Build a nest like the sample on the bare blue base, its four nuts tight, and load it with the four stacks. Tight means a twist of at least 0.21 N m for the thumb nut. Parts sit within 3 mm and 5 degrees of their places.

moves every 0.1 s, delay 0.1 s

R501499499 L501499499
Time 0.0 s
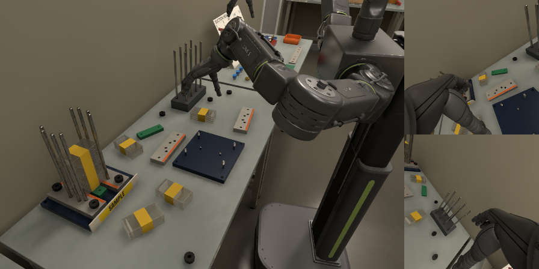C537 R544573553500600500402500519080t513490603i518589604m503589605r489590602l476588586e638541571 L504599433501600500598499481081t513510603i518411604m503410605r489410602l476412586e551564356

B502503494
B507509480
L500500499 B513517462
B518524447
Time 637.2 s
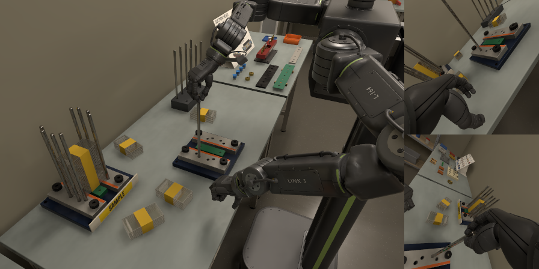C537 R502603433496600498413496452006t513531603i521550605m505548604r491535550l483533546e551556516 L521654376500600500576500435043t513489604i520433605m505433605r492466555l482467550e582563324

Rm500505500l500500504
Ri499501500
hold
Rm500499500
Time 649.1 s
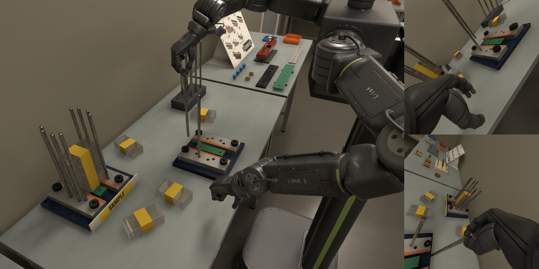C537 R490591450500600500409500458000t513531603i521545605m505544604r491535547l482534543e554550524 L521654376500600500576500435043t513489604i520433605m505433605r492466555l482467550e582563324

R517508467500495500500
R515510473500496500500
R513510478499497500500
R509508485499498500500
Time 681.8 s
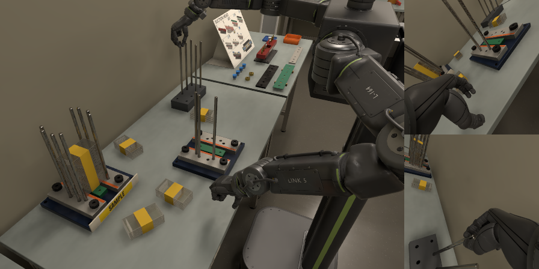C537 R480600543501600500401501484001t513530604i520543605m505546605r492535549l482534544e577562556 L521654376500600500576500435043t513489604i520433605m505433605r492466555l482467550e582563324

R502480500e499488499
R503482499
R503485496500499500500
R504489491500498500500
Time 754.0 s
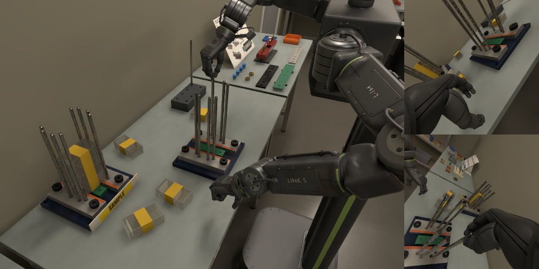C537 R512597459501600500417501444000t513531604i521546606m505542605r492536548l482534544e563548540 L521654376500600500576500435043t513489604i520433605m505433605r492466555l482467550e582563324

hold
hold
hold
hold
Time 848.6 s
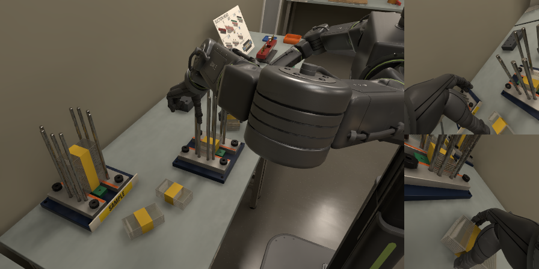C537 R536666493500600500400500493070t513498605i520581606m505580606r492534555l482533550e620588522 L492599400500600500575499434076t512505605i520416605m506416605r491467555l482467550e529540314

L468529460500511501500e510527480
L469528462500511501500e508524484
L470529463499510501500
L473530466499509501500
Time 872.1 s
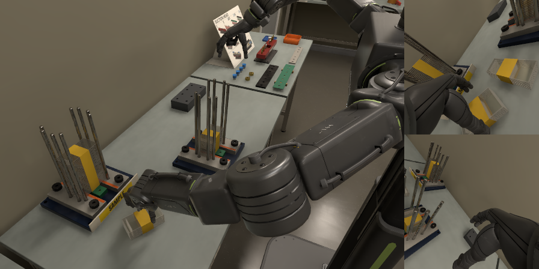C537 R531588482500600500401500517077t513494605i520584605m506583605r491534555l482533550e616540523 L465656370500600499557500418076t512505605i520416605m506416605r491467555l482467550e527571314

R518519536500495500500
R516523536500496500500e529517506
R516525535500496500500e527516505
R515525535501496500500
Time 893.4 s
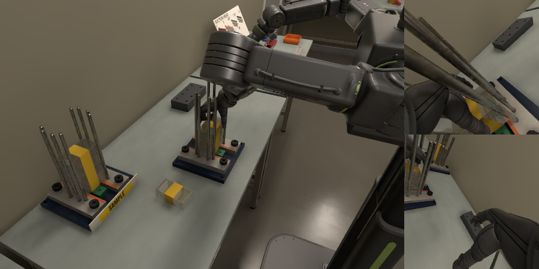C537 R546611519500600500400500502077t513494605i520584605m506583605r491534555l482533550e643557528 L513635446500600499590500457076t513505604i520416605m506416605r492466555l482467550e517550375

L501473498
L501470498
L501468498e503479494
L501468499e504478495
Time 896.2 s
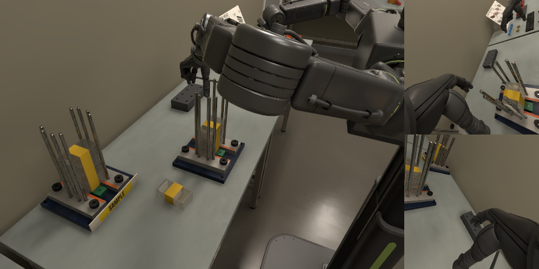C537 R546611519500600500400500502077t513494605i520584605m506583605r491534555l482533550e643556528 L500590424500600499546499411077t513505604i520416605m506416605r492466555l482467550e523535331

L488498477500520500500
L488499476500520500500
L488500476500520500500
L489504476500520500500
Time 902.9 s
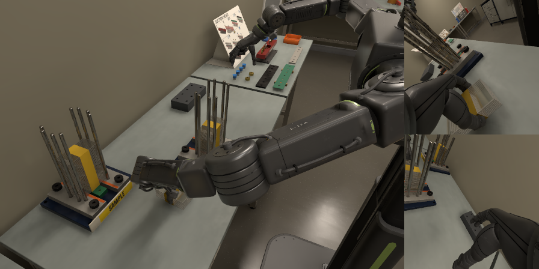C537 R546611519500600500400500502077t513494605i520584605m506583605r491534555l482533550e643556528 L484667392499600500448499415050t513491604i520429605m505429605r492466553l483467548e520584336

Lr500500498l500500498
Lr500500498l500500498
L501498499
L501496499r500500498l500500498
L501493499
L501489500
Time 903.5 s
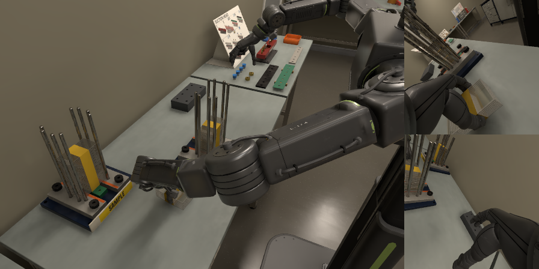C537 R546611519500600500400500502077t513494605i520584605m506583605r491534555l482533550e643556528 L484666392499600500448499415050t513491604i520429605m506429605r492467550l483467545e520584335

L501485500m499511498r500499499l500499499
L501482499
L501478499
L501474499500499500500
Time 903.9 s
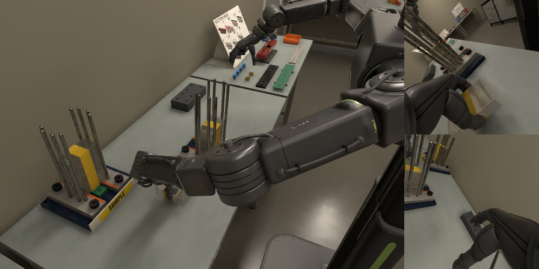C537 R546611519500600500400500502077t513494605i520584605m506583605r491534555l482533550e643556528 L484662392499600500448499415050t513491605i520429605m505429605r492466548l482466543e520581333

L501468499i499510499r500499499l500499500
L501462499500498499500e499479489
L501458499500497499500e500477488
L501457500500497500500e501478488
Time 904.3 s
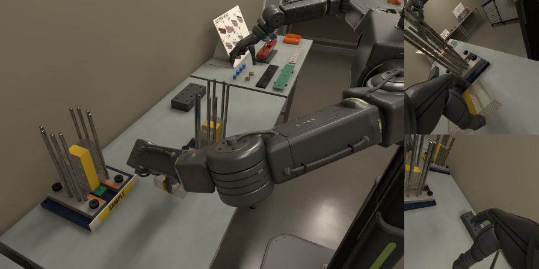C537 R546611519500600500400500502077t513494605i520584605m506583605r491534555l482533550e643556528 L484652392499600500449499414050t513491605i520429605m505429605r492465548l482465543e520576329

L501457501500497500500e502480489
L502458501500497500500r499499499e502481490
Re497497500 L502458502500496499500e502481492
L502458503500495499500
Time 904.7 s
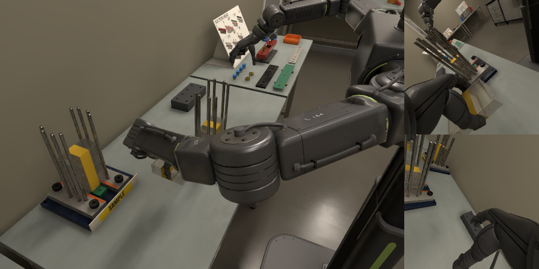C537 R546611519500600500400500502077t513494605i520584605m506583605r491534555l482533550e643557528 L484637392499600499452499412050t513491604i520429605m505429605r492465547l482465543e520568325

L503458505500493499500
L506459507500490500500
L508459510501488500500
L508460512501487500500
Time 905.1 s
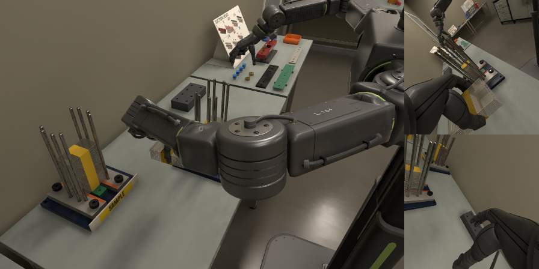C537 R546611519500600500400500502077t513494605i520584605m506583605r491534555l482533550e643556528 L485623394499600499460499408050t513491604i520429605m505429605r491464547l482465543e522562321

L508460514500486500500e503481496
L507460514500486500500e502480499
L507460514500486500500e502480499
L507461513501487500500e503482499
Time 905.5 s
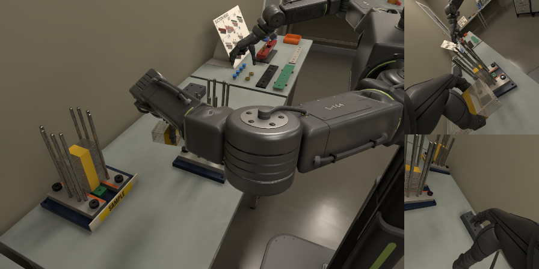C537 R546611519500600500400500502077t513494605i520584605m506583605r491534555l482533550e643556528 L487609399499600499475499403050t513491605i520429605m505429605r491464547l482465543e523555318

L508461513501487500500
L508462513500486500500
L508463515500486500500
L508469516500485500500
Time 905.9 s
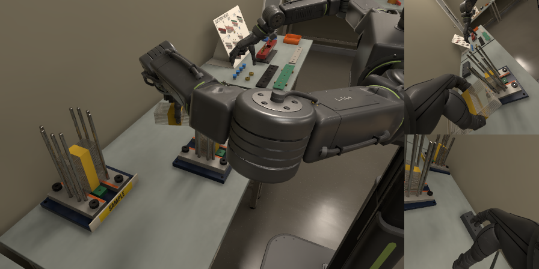C537 R546611519500600500400500502077t513494605i520584605m506583605r491534555l482533550e643556528 L490596403499600499491499400050t513491605i520429605m505429605r491464547l482465543e524549318

L510478519501484500500
L512487521501482500500
L514494522501481500500
L515498522500481500500e499482513
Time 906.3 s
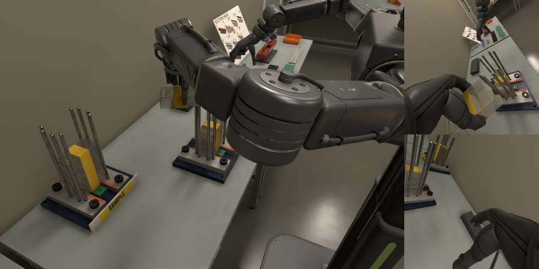C537 R546611519500600500400500502077t513494605i520584605m506583605r491534555l482533550e643556528 L492588410499600499511499401050t513491605i520429605m505429605r491464547l482465543e525544320

L515499522500481500500e498480516
L515499522500480500500e498479518
L515499523501480500500e498480521
L515498523501480500500
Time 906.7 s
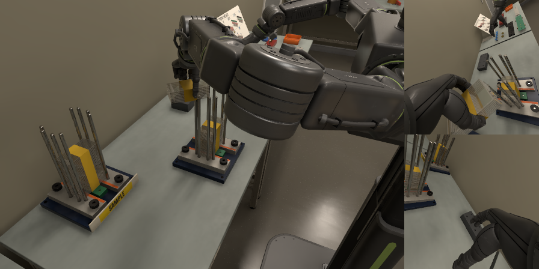C537 R546611519500600500400500502077t513494605i520584605m506583605r491534555l482533550e643556528 L497587418500600499533499406050t513491605i520429605m505429605r491464547l482465543e524537324

L514498523501480500500
L514497523501480500500
L514498523500480500500
L514499523500480500500
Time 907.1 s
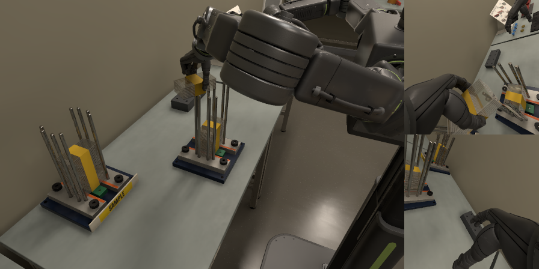C537 R546611519500600500400500502077t513494605i520584605m506583605r491534555l482533550e643556528 L502587426500600499555499416050t513491605i520429605m505429605r491464547l482465543e524531333

L515499524500480500500
L515499524500481500500
L515499523501481500500e503485540
L515499522501480500500
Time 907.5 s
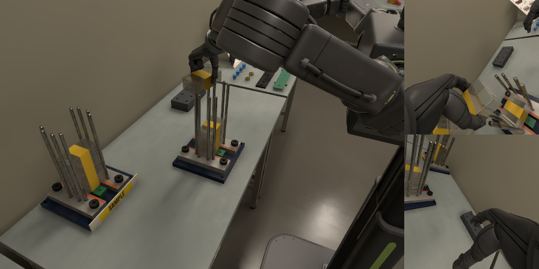C537 R546611519500600500400500502077t513494605i520584605m506583605r491534555l482533550e643556528 L507587435500600499573499432050t513491605i520429605m505429605r491464547l482465543e523526345

L514499521500481501500
L513500519500483501500
L511503515500486501500
L507507510500491500500
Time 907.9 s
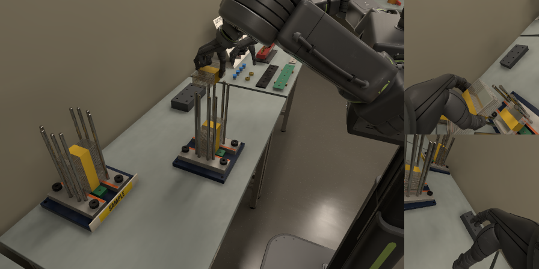C537 R546611519500600500400500502077t513494605i520584605m506583605r491534555l482533550e643556528 L511587443500600499586499450050t513491605i520429605m505429605r491464547l482465543e525521358

L504509504500495500500
L501510500
L501510499
L501508499
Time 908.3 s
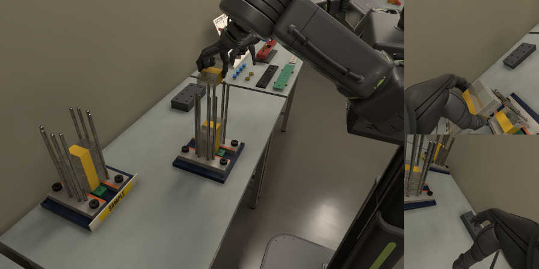C537 R546611519500600500400500502077t513494605i520584605m506583605r491534555l482533550e643556528 L513590446500600499590499457050t513491605i520429605m505429605r491464547l482465543e525521364

L501505499
hold
L501500498
hold
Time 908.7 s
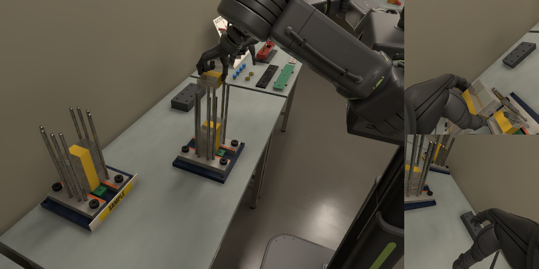C537 R546611519500600500400500502077t513494605i520584605m506583605r491534555l482533550e643556528 L513592446500600499590499457050t513491605i520429605m505429605r491464547l482465543e525522365

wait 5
L501500497
L501501497
L501503496
L501505497
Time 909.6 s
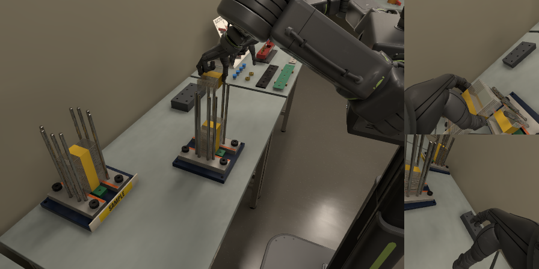C537 R546611519500600500400500502077t513494605i520584605m506583605r491534555l482533550e643556528 L513593446500600499590499457050t513491605i520429605m505429605r491464547l482465543e524523364

L501507497
L501509498
L501510498
L501511499e499503505
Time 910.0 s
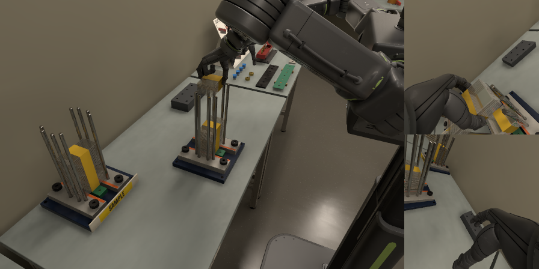C537 R546611519500600500400500502077t513494605i520584605m506583605r491534555l482533550e643556528 L513595445500600499590499457050t513491605i520429605m505429605r491464547l482465543e524524365

L501510499
L501508498
hold
hold
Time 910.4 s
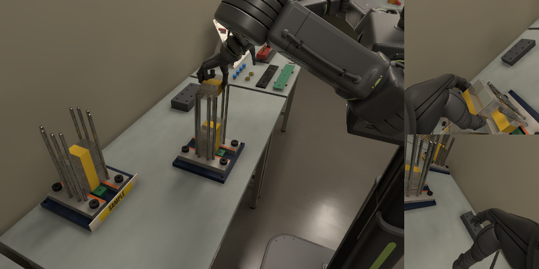C537 R546611519500600500400500502077t513494605i520584605m506583605r491534555l482533550e643556528 L513599445500600499590499457050t513491605i520429605m505429605r491464547l482465543e523525366

hold
hold
L500501499
L501503499
L501506499
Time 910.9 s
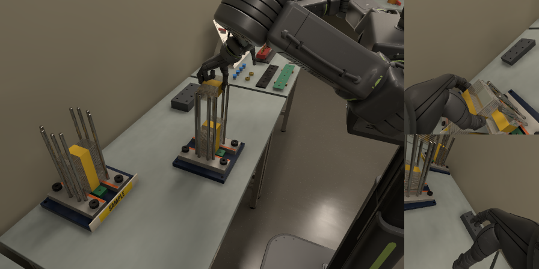C537 R546611519500600500400500502077t513494605i520584605m506583605r491534555l482533550e643556528 L513599445500600499590499457050t513491605i520429605m505429605r491464547l482465543e523525366

L501509499
L501513499
L501516499
L500518498
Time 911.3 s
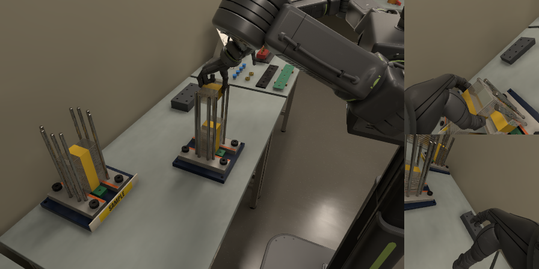C537 R546611519500600500400500502077t513494605i520584605m506583605r491534555l482533550e643556528 L513603446500600499590499457050t513491605i520429605m505429605r491464547l482465543e523527367

L500519498
L500519498
L500518498
L501518498e497509506
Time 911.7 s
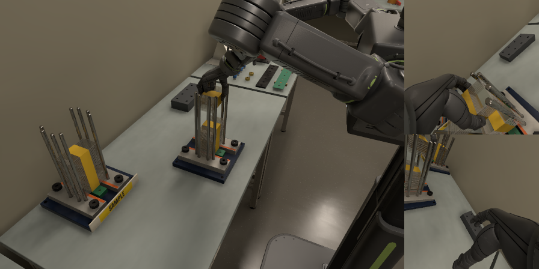C537 R546611519500600500400500502077t513494605i520584605m506583605r491534555l482533550e643556528 L513610446500600499590499457050t513491605i520429605m505429605r491464547l482465543e521531369

L501517498e497509506
L501518498e497509506
L500518498e497511505
L500518498e497512505
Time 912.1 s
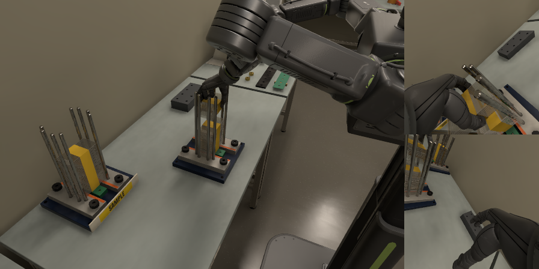C537 R546611519500600500400500502077t513494605i520584605m506583605r491534555l482533550e643556528 L513616445500600499590499457050t513491605i520429605m505429605r491464547l482465543e520534370

L500518498e497512505
L501518498
L501518498
L501516498
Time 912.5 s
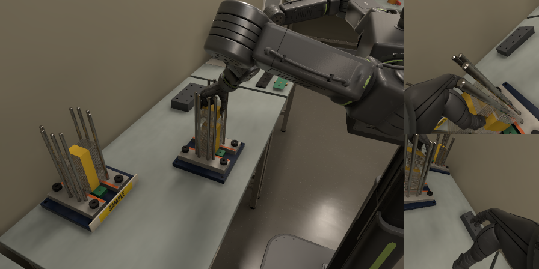C537 R546611519500600500400500502077t513494605i520584605m506583605r491534555l482533550e643556528 L513623445500600499590499457050t513491605i520429605m505429605r491464547l482465543e519538372

L501514498
L501511498
L501509498
L501507499
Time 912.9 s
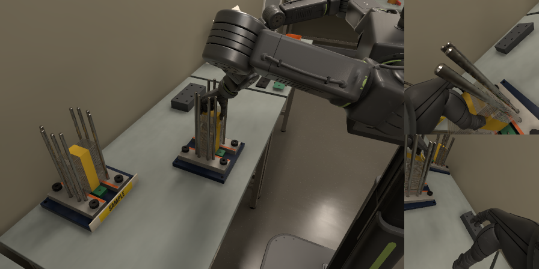C537 R546611519500600500400500502077t513494605i520584605m506583605r491534555l482533550e643556528 L513628445500600499590499457050t513491605i520429605m505429605r491464547l482465543e518542373

L501506499t500479497i498510500m501511498
L501504499
L501503499
hold
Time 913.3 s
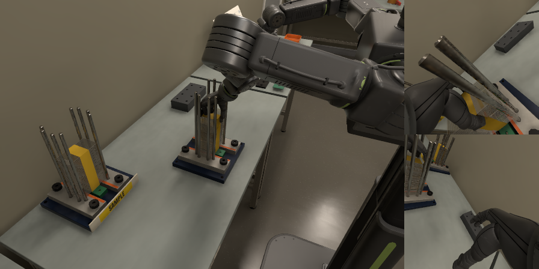C537 R546611519500600500400500502077t513494605i520584605m506583605r491534555l482533550e643556528 L513630445500600499590499457050t512491604i519429606m506429605r491464547l482465543e518544374

hold
hold
L501500499
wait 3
L500501499t501484498i500508499m500508498
Lt500495500i500503500m500503500
Lt500501500i500499500m500499500
L501500499t500501500i500498500
Lt500501500i500498500m500498500
Lt500502500i500497500m500498500
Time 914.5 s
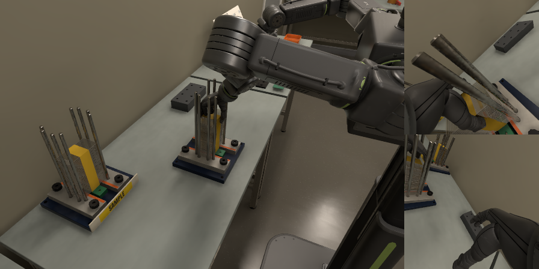C537 R546611519500600500400500502077t513494605i520584605m506583605r491534555l482533550e643556528 L513631446500600499590499457054t511494604i519427605m506427605r491464547l482465543e518544374

Lt500506500i500494500m500494500r500501501l500500501
Lt501511500i500489500m500490500l500501503
Lr500501505
Li500496500m499495500r500501504l501502503
Ll501501503
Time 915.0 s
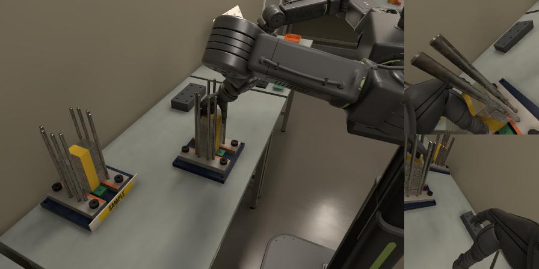C537 R546611519500600500400500502077t513494605i520584605m506583605r491534555l482533550e643556528 L513631446500600499590499457074t512504605i520416606m506418605r491465549l482466545e518544375

Lr500500502l501501503
hold
Lr500500502
Ll500500501
Lr500500502
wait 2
L501498499
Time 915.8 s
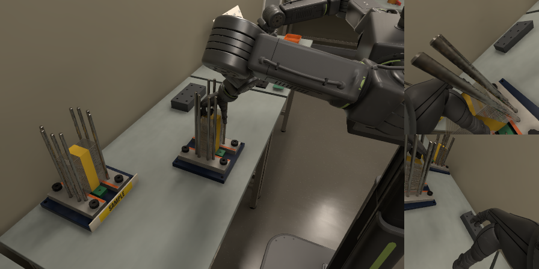C537 R546611519500600500400500502077t513494605i520584605m506583605r491534555l482533550e643556528 L513631446500600499590499457076t512505604i520416606m505417605r491466555l482467550e518544374

L501495499
L500491499e502493500
L500488499e502491499
L500485499e502489498
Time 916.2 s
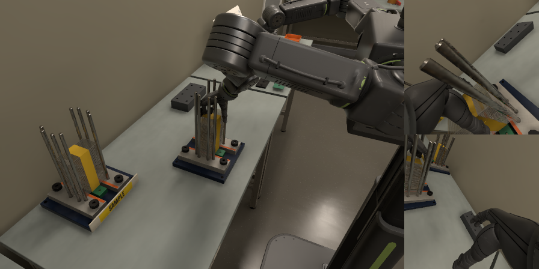C537 R546611519500600500400500502077t513494605i520584605m506583605r491534555l482533550e643556528 L513629446500600499590499457076t512505604i520416606m505417605r491466555l482467550e518543374

L500481498e502488496
L501477498e503485494
L500472498e504483492
L501470498e505482492
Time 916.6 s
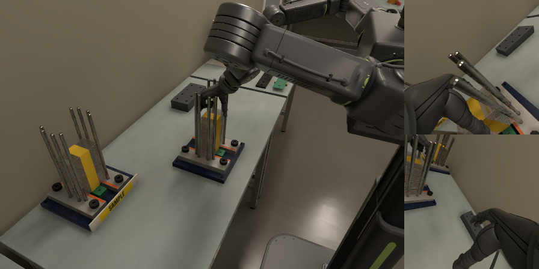C537 R546611519500600500400500502077t513494605i520584605m506583605r491534555l482533550e643556528 L513622446500600499590499457076t512505604i520416606m505417605r491466555l482467550e519539373

L500468498e505482491
L500469498e505482492
L500469498e505483492
L501469499e506483493
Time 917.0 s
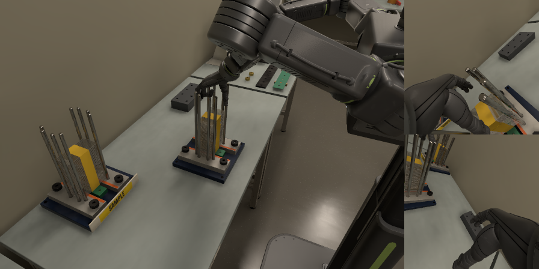C537 R546611519500600500400500502077t513494605i520584605m506583605r491534555l482533550e643556528 L513612446500600499590500457076t512505604i520416606m505417605r491466555l482467550e520532370

L501468499
L502468499
L502468499
L501469497
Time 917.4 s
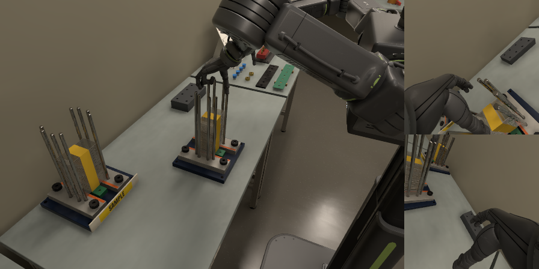C537 R546611519500600500400500502077t513494605i520584605m506583605r491534555l482533550e643556528 L513601446500600499590500457076t512505604i520416606m505417605r491466555l482467550e523526367

L500471494
L498477486e504489483
L497485477e503492476
L494492467e501496468
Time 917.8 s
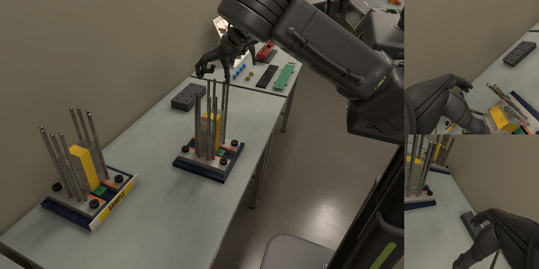C537 R546611519500600500400500502077t513494605i520584605m506583605r491534555l482533550e643556528 L513592443500600499590500457076t512505604i520416606m505417605r491466555l482467550e524522363

L493497461e500500462
L491500458e500503459
L490502457e501505459
L491502457
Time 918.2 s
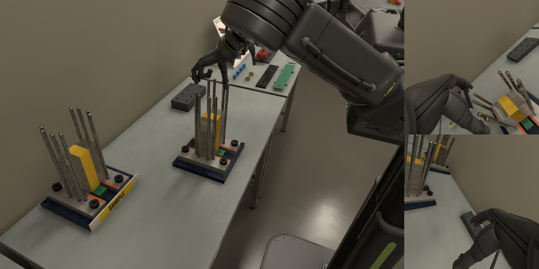C537 R546611519500600500400500502077t513494605i520584605m506583605r491534555l482533550e643556528 L510591431500600500590500457076t512505604i520416606m505417605r491466555l482467550e525521350

L493502457
L493502457
L493503457
L493506458
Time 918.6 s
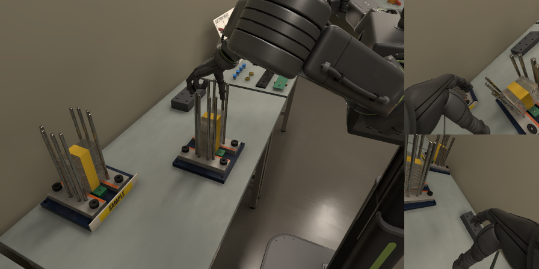C537 R546611519500600500400500502077t513494605i520584605m506583605r491534555l482533550e643556528 L507592416500600499590500457076t512505604i520416606m505417605r491466555l482467550e526524335

L494511459500499500500e506525459
L495518462e505529462
L496525464e505535465
L497529465e507537467
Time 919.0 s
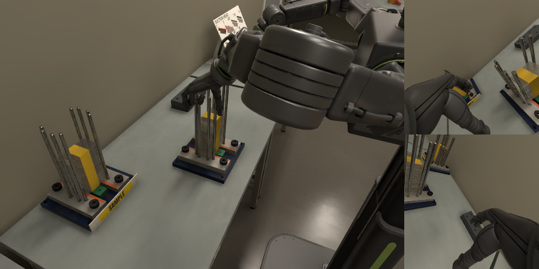C537 R546611519500600500400500502077t513494605i520584605m506583605r491534555l482533550e643556528 L505596403500600500591500458076t512505604i520416606m505417605r491466555l482467550e529532320

L498531465499499500500e510540467
L498530466e513538469
L499530467e516534470
L499530467500499500500e518532473
